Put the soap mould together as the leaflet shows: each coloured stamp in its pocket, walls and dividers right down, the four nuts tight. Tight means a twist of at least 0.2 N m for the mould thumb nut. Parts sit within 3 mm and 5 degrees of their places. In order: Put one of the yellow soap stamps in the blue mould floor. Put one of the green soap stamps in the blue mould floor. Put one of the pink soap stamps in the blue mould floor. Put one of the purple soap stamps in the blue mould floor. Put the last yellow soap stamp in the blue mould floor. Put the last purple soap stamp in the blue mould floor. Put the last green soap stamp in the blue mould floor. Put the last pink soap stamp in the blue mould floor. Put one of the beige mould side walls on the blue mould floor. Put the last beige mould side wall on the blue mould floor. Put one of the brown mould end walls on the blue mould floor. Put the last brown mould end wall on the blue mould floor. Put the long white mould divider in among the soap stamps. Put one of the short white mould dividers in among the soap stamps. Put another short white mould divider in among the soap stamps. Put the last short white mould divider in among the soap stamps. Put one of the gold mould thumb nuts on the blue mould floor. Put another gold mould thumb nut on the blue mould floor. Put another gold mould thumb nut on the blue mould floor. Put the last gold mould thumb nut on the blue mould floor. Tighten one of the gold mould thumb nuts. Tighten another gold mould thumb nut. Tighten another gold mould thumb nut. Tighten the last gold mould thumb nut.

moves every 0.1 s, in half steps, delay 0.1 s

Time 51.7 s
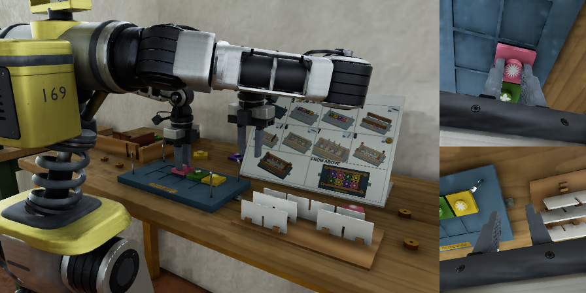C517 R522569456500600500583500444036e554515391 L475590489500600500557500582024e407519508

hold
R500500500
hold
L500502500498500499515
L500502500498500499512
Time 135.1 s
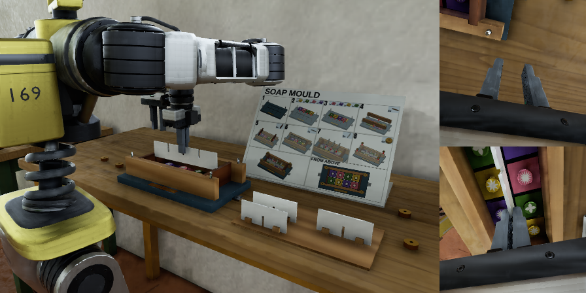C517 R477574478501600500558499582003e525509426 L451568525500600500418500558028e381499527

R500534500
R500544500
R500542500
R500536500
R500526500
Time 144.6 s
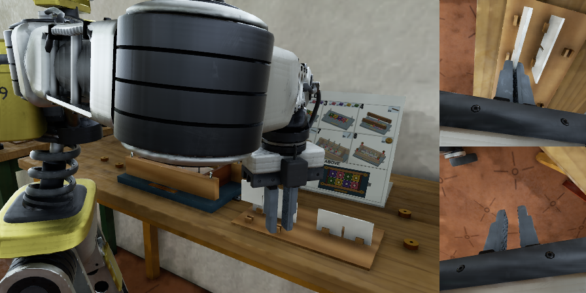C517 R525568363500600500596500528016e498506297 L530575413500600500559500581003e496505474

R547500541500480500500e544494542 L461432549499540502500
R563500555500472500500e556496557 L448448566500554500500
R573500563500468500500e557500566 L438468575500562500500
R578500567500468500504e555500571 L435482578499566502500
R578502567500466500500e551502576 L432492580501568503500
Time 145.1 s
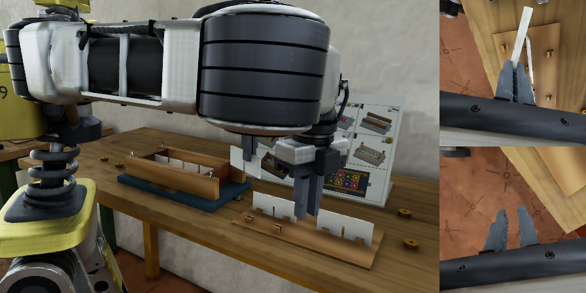C517 R541568376500600499587501549016e509505309 L518561428501600500588499548003e491496492

R578502567501466498500e544502578 L432498581501568503500
R578502567501466498500e538502582 L429502583502568501500
R578504567501466498500e533504589 L431504583502568501500
R573508563501468498500e527508589 L432506581501568503500
R567512556501472498500e518512583 L432510580499568502500
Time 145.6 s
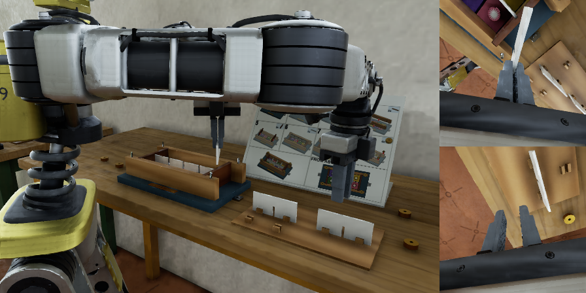C517 R561569393500600500568501573020e521505331 L500561450501600500599499488003e475496514

R549516539500480500500e510512565 L436518575500564500500
R532518524501486498500 L444526567502556501500
R516514510 L463532544501538503500
L482532521501520503500
L493522506
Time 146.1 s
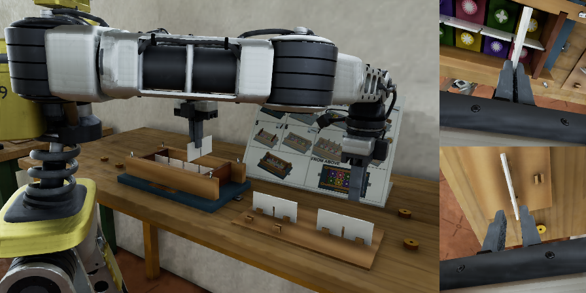C517 R571573401500600500557500582020e524508347 L486568467500600500582500443003e454500530

R500500500500500500500
R500498500 L500500500
hold
R500502500 L500502500
R500520500 L500510500
R500540500 L499520502499500497500
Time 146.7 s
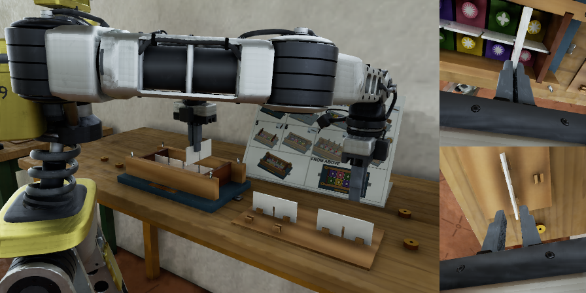C517 R571574401500600500557500582020e524509347 L486570467500600500582500443003e454501530

R500556500 L502524501
R500562500 L500520500
R498556499 L500512500
R500540500
R500520500
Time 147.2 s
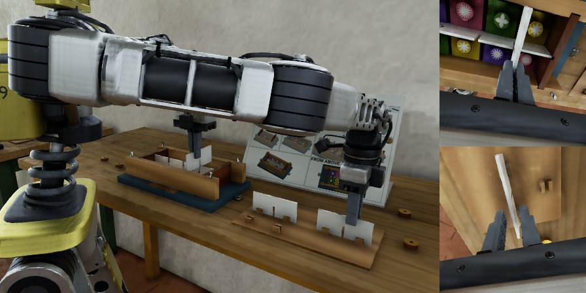C517 R571587401500600500557500582020e524515348 L486574467501600500582499443003e454503530

R500508500
hold
R500500500500500500480
hold
hold
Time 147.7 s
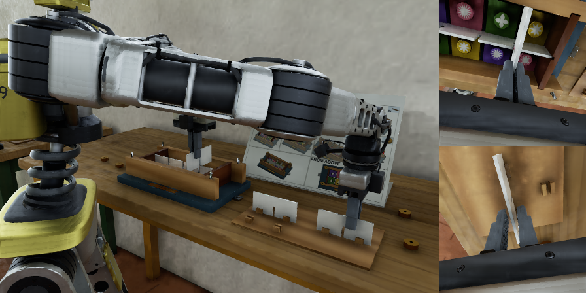C517 R571589401500600500557500582003e524517349 L486574467501600500582499443003e454503530

hold
R500496500
R500482500
R500468500
R500462500
R500466500e501478492
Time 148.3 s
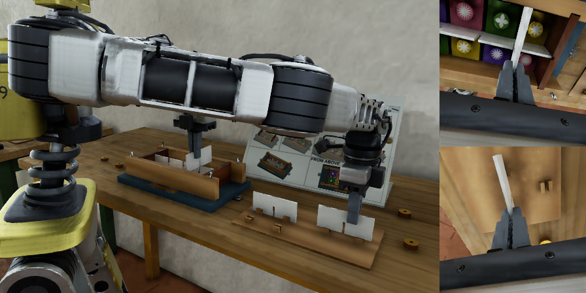C517 R571585401500600500557500582003e524515348 L486574467501600500582499443003e454503530

R500478500e501482496 Le503494499
hold
hold
hold
hold
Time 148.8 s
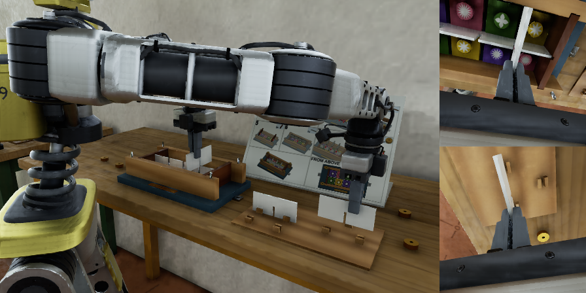C517 R571581401500600500557500582003e524512347 L486574467501600500582499443003e454503530

hold
L500512500
L500522500
L500526500
L500524500
L500520500
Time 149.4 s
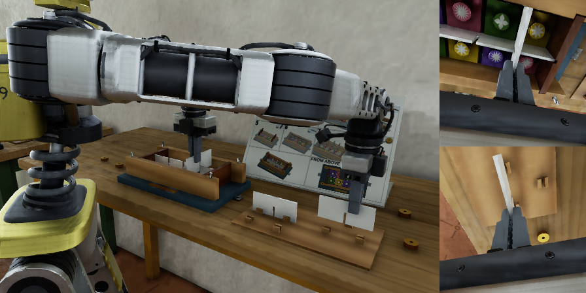C517 R571581401500600500557500582003e524512348 L486577467500600500582499443003e455505530

L500516500
L500510500
L500504500
hold
hold
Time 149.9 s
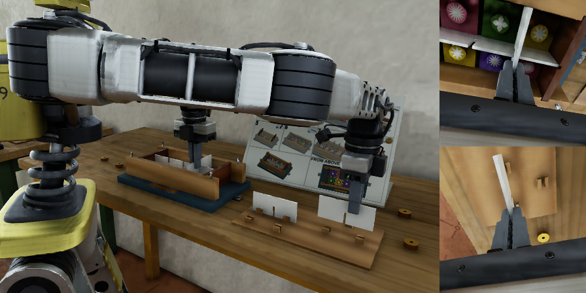C517 R571581401500600500557500582003e524512348 L486581467501600500582499443003e455506529

L500508500
L500518500
L501522498
L500520500
L500512500
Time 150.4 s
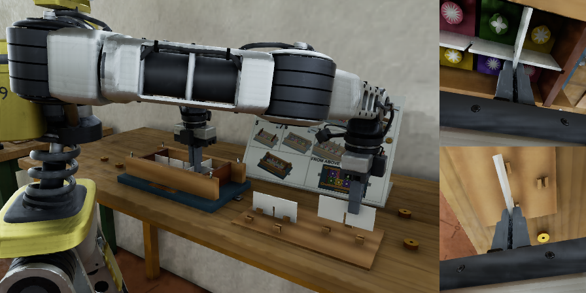C517 R571581401500600500557500582003e524512348 L486585467501600500582499443003e456508529

hold
hold
R488492487500508500500 L500502500500500500514
R474482471500516500500 L500502500500500500513
R460470453500526500500
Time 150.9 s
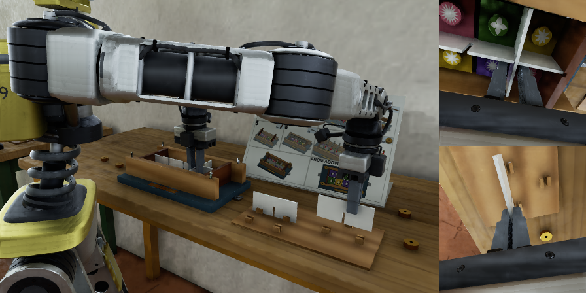C517 R568579398500600500562500579003e524511343 L486586467500600500582499443017e456509529

R449462441502532501500 L500496500
R443456434502536501500 L500480500
R440454431499538502500e470472412 L500460500
R438454430499540502500e464472419 L500438500e495486502
R438456430499540502500e459476421 L500426500e490462503
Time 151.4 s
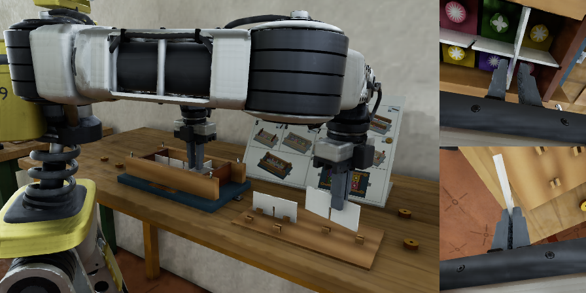C517 R555569383501600500582499558003e518506324 L486580467501600500582499443016e455507529

R439458433499538502500 L500434500e493456502
R444460437499536502500 L500450500
R457474450499528502500 L500476500
R470484466499520502500
R485494484
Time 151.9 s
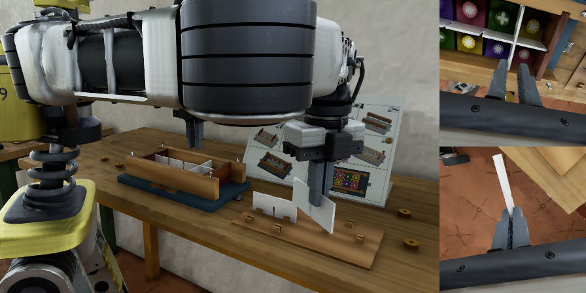C517 R541560368501600500595499530003e506502306 L486567467501600500582499443016e453500530

hold
R500500500
hold
B500500501
B500500507
B500500517
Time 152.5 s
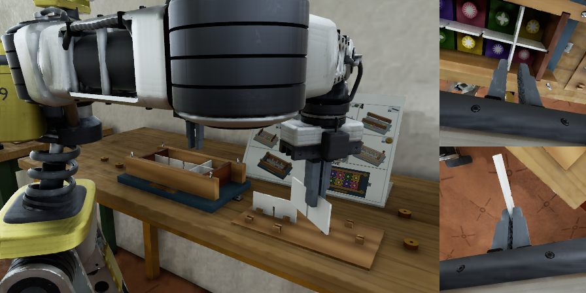C517 R539560367500600500596500528003e505502304 L486567467501600500582499443016e453500530

B500500530
L497500501 B500500542
R501500503 B500500552
L499500502 B500500561
L499500502 B500500569
